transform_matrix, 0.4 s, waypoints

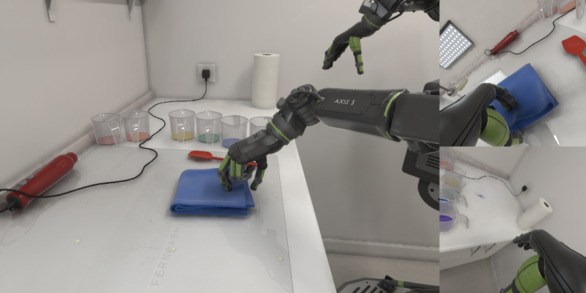R 354 62 1135, 0 0 -100, 100 0 0, 96, tips 15 -12 123, 21 106 124, 4 106 125, -13 107 122, -28 104 102. L 268 548 936, 5 9 -100, -56 -82 -10, 40, tips 15 -19 125, 24 -75 125, 6 -75 126, -10 -40 66, -22 -39 60. Camera -162 945 1281, 72 -56 -40, -61 -79 0
right matrix: -0.001 1.000 0.001 0.354 1.000 0.001 -0.002 0.062 -0.002 0.001 -1.000 1.135; gripper: 0.096; thumb: 0.015 -0.012 0.123; index: 0.021 0.106 0.124; middle: 0.004 0.106 0.125; ring: -0.013 0.107 0.122; little: -0.028 0.104 0.102
left matrix: 0.824 -0.565 0.048 0.268 -0.567 -0.819 0.086 0.548 -0.009 -0.098 -0.995 0.936; gripper: 0.040; thumb: 0.015 -0.019 0.125; index: 0.024 -0.075 0.125; middle: 0.006 -0.075 0.126; ring: -0.010 -0.040 0.066; little: -0.022 -0.039 0.060

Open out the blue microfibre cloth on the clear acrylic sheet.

right matrix: 0.000 1.000 0.000 0.354 1.000 0.000 -0.001 0.061 -0.001 0.000 -1.000 1.135
left matrix: 0.824 -0.565 0.047 0.268 -0.567 -0.820 0.079 0.548 -0.006 -0.092 -0.996 0.927; gripper: 0.041; thumb: 0.015 -0.019 0.124; index: 0.024 -0.074 0.126; little: -0.021 -0.039 0.060
